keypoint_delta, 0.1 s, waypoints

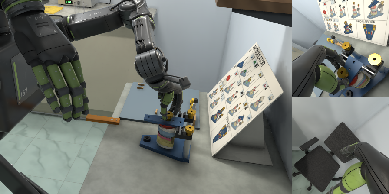R -128 266 456, 0 100 0, 73 0 -68, 96, tips 15 -12 123, 21 106 124, 4 106 125, -13 107 122, -28 104 102. L 108 514 808, 1 100 0, -62 0 -79, 30, tips 15 -24 124, 24 -69 125, 6 -70 125, -10 -41 66, -21 -39 59. Base. Camera 645, 3 49 87, 100 -7 0

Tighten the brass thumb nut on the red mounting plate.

R500500501 L501500500510500502483500497t500495500i500505500m500503500r500500500l500500500 B500500500
